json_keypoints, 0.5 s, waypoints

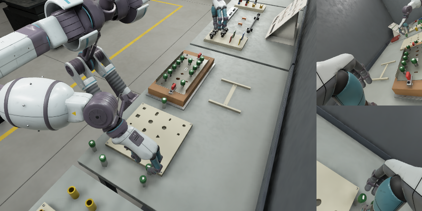R 681 -437 933, 0 0 -100, 99 11 0, 35, tips 21 30 153, 34 85 155, 9 86 154. L 523 484 1029, 29 -29 -91, -64 65 -41, 50, tips 21 -23 154, 30 -93 154, 6 -93 154. Base. Camera 925 -699 1567, -41 57 -71, 82 58 0
{"right": {"points": [681.1, -437.6, 1053.0, 653.6, -440.3, 933.1, 708.0, -434.5, 932.9], "thumb": [21.2, 30.4, 153.1], "index": [33.5, 85.5, 154.7], "middle": [8.6, 85.6, 154.1]}, "left": {"points": [487.7, 518.8, 1138.1, 500.4, 506.9, 1014.3, 545.0, 461.5, 1042.9], "thumb": [20.6, -23.2, 153.5], "index": [30.1, -93.2, 154.4], "middle": [6.1, -93.4, 154.2]}, "base": [0.0, 0.0, 0.000]}

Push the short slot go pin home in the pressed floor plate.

{"right": {"points": [686.2, -430.5, 1042.3, 660.9, -433.1, 922.4, 711.2, -427.8, 922.3], "thumb": [21.2, 34.4, 153.2], "index": [33.5, 82.0, 154.7], "middle": [8.6, 83.1, 154.1]}, "left": {"points": [487.7, 518.8, 1138.1, 500.4, 506.8, 1014.4, 544.8, 461.7, 1042.8], "thumb": [20.8, -23.1, 153.5]}, "base": [-0.1, 0.1, 0.000]}
